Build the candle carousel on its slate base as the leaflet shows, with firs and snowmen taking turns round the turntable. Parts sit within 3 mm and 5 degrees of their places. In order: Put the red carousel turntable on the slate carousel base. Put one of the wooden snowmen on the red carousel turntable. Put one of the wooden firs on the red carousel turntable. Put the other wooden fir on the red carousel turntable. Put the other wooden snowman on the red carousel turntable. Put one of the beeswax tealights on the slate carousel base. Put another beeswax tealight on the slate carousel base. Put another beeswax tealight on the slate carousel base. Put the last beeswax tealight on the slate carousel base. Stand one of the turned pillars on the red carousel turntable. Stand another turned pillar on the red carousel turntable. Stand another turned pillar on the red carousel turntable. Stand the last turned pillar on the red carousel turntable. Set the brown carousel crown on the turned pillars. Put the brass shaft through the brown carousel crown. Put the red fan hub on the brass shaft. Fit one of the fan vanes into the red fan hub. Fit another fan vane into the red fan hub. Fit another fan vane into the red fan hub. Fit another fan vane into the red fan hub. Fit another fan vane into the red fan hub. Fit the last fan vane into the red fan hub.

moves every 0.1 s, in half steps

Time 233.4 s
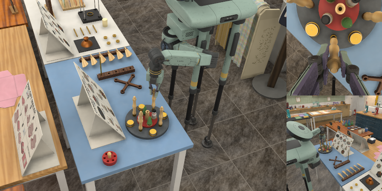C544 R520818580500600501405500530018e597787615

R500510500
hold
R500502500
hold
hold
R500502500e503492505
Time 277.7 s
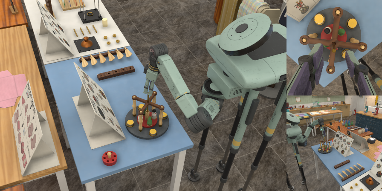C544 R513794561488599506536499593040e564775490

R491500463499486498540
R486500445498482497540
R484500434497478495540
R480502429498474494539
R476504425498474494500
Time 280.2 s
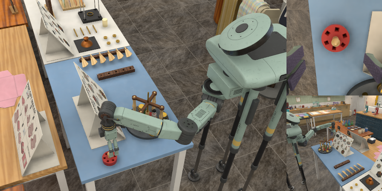C544 R463831498500600500464500593100e550794490

R490534499498500501500
R496530500
R498522501
R501514502
hold
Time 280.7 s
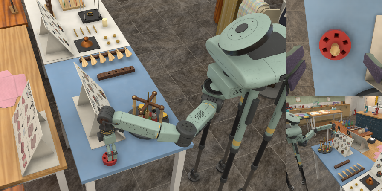C544 R462838498500600500464500593100e550797489

R500502500
hold
hold
R501508502500500500494
R501518502
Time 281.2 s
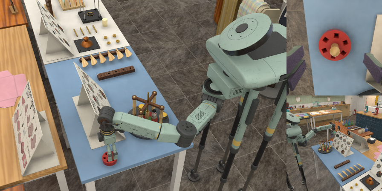C544 R462839498500600500464500593098e550797489

R501526502
R499532503
R501534502
R501534502
R501532502
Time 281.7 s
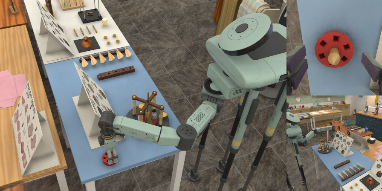C544 R462848498500600499464500593094e550801487

R501530502
R502528499
R499524498
R499522498
R500520500
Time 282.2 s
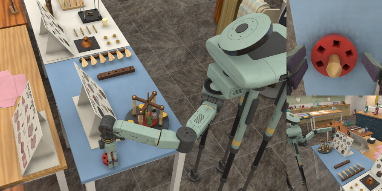C544 R462854498500600500464500593094e551805486

R500516500
R499510498
R499506498
R500502500
hold
hold
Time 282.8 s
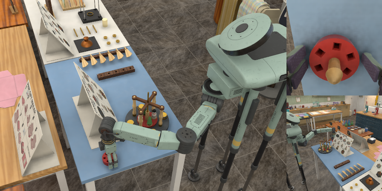C544 R462856498500600500464500593094e551806486

R500500500500500500460
R500500500500500500460
R500500500500500500460
R500500500500500500460
R500500500500500500460
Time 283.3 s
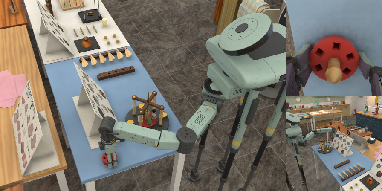C544 R462856498500600500464500593075e551806486

R500500500500500500490
R500500500500500500490
R500500500500500500490
hold
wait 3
R500488500
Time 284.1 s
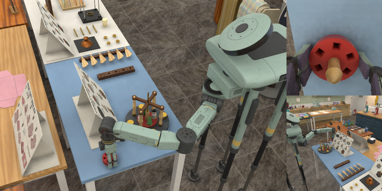C544 R462856498500600500464500593074e551806486

R499472498
R500456500
R504448502
R508444505
R512440504500502500500
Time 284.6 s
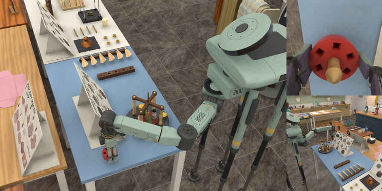C544 R463844499500600500464500593074e551801487

R519432507
R525430510502504499500
R531424511502506499500
R535424510502508499500
R538424514500508500500
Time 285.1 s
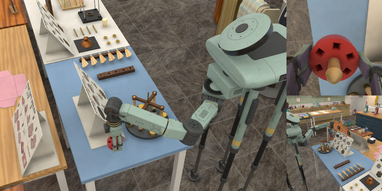C544 R470825501499600500469499595074e555791487

R539428520500508500500
R543430529499510498500
R546434537501512497500
R548438545502512499500
R550442551502514499500
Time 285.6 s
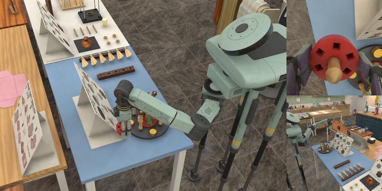C544 R482808510499600500478500598074e562783487

R550446556502514499500
R551450557502516499500
R550454558502516499500
R550456558501514497500
R546462561499512498500
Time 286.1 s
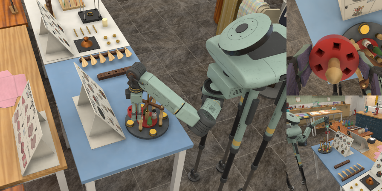C544 R495795525499600500491500600074e567777488

R541470559500512500500
R536480563502512499500
R531490566502510499500e498484511
R526496566502508499500e496482512
R526496566502508499500
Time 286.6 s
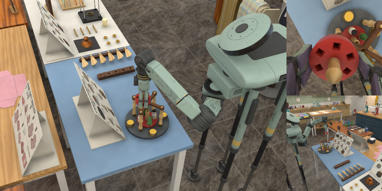C544 R504792540499600500500500600074e567772490

R523496566502508499500
R523498566502508499500
R522500564500508500500
R521502558500508500500
R516504547502506499500
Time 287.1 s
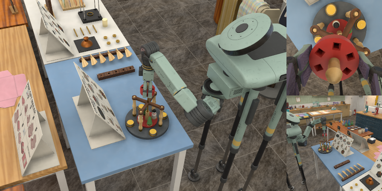C544 R510791558500600500508500600074e563768494

R512508533502504499500
R507512522
R503514512e503498501
R502512506
R501508502
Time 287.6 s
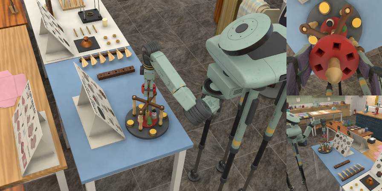C544 R512794562500600500509500600074e562768495

hold
R500502500
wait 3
R500502500
R498504501500502500500
R497506499
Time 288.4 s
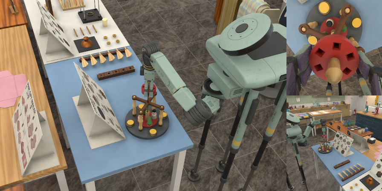C544 R512795562500600500509500600074e562768495

R497506499
R500506500
R500506500
R499506498
R499506498
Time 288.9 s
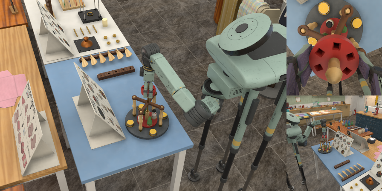C544 R511797562500600500510500600074e562769495

R499508498
R500508500
R500508500
R500508500
R500508500
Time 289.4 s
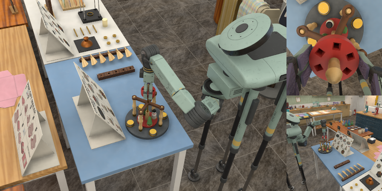C544 R511799562500600500510500600074e562770494

R500508500
R500508500
R500508500
R500510500
R500510500
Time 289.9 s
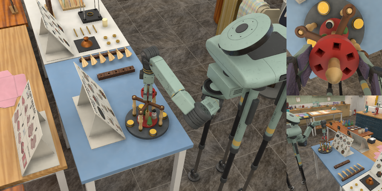C544 R511802562500600500510500600074e562771493

R500508500
R500508500
R500508500
R500508500
R500508500
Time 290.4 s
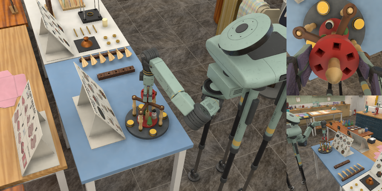C544 R511804562500600500510500600074e561772493

R500508500
R498508501
R498508501
R500508500
R500506500
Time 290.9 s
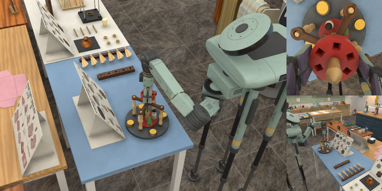C544 R511806562500600500510500600074e561773492

R500504500
R500506500
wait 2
R500504500500500500525
hold
R502502499
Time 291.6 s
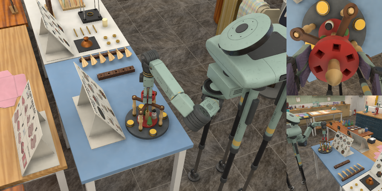C544 R511807562500600500510500600080e561774492

R502496499
R500488500
R500480500
R502472499
R502464499e505480511
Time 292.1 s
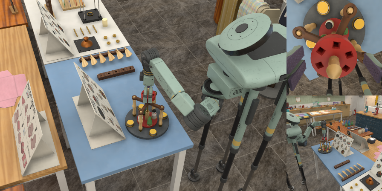C544 R511803562500600500510500600100e561772493

R500460500e504476514
R499460503
R500464500
R499468498
R499474498
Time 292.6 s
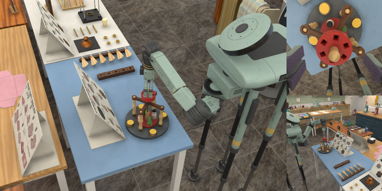C544 R511794562500600500510500600100e562768495

R498480501
R499490503
hold
hold
hold
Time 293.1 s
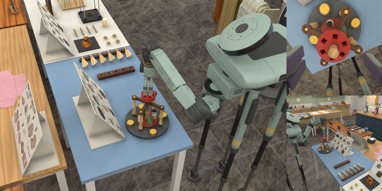C544 R511790562500600500510500600100e562767497

R499496503500492500500
R499490506500484500500
R499484510500478500500
R501484513500474500460
R502486518500468500460e498484516
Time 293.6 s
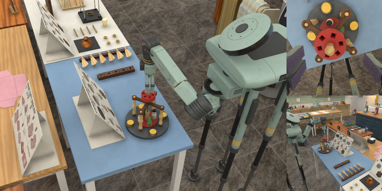C544 R511788564500600500495500600099e563763499

R502492518500466500460e487496513
R501496521500468500460e480500510
R501500523500468500460e480500510
R502500525500468500460e482500512
R502502525500466500460e483502511
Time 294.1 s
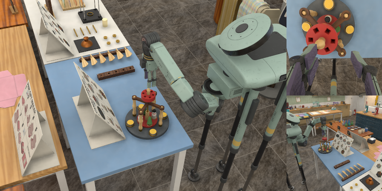C544 R512787570500600500463500593055e559762502

R502500525500466500467e483500511
R502502525500466500500e483500511
R501502523500468500500e483500511
R501502523500468500500e482502512
R502500525500466500500e482502512
